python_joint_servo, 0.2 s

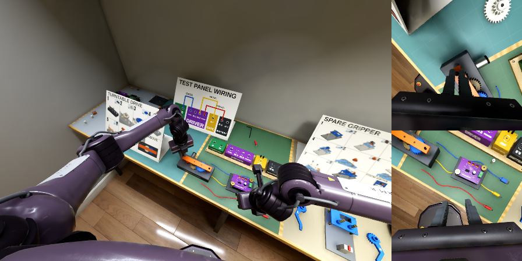R joints 71 51 -100 130 -63 -43 -40, 368 -123 184, 35 12 -93, 32 -95 0, 34. L joints 55 22 -62 52 -78 -33 -34, 559 177 85, 0 0 -100, 61 -80 0, 7. Torso joints 873. Base. Camera 134 16 782, 65 14 -75, 20 -98 0
right.servo_j([1.241, 0.896, -1.741, 2.276, -1.106, -0.750, -0.698])
right.gripper.move(0.034)
left.servo_j([0.960, 0.382, -1.078, 0.916, -1.368, -0.573, -0.589])
left.gripper.move(0.007)
torso.move(0.873)
base.move(0.000, 0.000, 0.000)

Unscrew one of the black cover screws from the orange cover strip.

left.servo_j([0.924, 0.369, -0.991, 0.906, -1.384, -0.641, -0.189])
left.gripper.move(0.000)
